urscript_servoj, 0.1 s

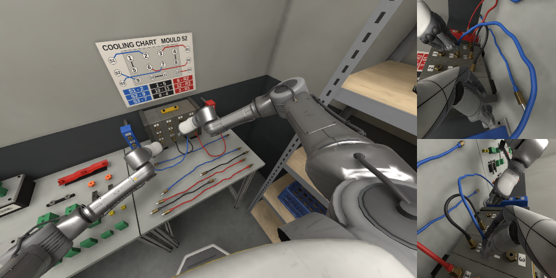R joints 76 45 -106 89 36 -5 -7, 750 -86 136, 67 3 -75, -16 98 -10, 0, tips 18 41 122, 19 61 124, 7 48 67, -11 47 60. L joints 34 31 -56 94 5 -49 -2, 707 117 68, 57 33 -75, -48 88 3, 11, tips 16 -31 122, 18 -71 124, 7 -47 80, -11 -43 71. Torso joints 873. Base. Camera 130 -26 712, 65 -22 -73, -32 -95 0
servoj([1.3287, 0.7938, -1.8492, 1.5450, 0.6314, -0.0928, -0.1238]) # right
rq_move(255) # right
set_thumb([0.018, 0.041, 0.122]) # right
set_index([0.019, 0.061, 0.124]) # right
set_middle([0.007, 0.048, 0.067]) # right
set_ring([-0.011, 0.047, 0.060]) # right
servoj([0.5950, 0.5417, -0.9839, 1.6338, 0.0913, -0.8555, -0.0414]) # left
rq_move(227) # left
set_thumb([0.016, -0.031, 0.122]) # left
set_index([0.018, -0.071, 0.124]) # left
set_middle([0.007, -0.047, 0.080]) # left
set_ring([-0.011, -0.043, 0.071]) # left
set_torso([0.873])
set_base([0.000, 0.000, 0.0000])

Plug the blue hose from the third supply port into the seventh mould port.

servoj([1.3389, 0.7795, -1.8650, 1.5166, 0.6471, -0.0750, -0.1252]) # right
set_thumb([0.021, 0.066, 0.110]) # right
set_index([0.024, 0.039, 0.109]) # right
servoj([0.5965, 0.5406, -0.9842, 1.6287, 0.0938, -0.8523, -0.0424]) # left
set_thumb([0.017, -0.031, 0.122]) # left
set_index([0.017, -0.070, 0.124]) # left
set_middle([0.007, -0.047, 0.081]) # left
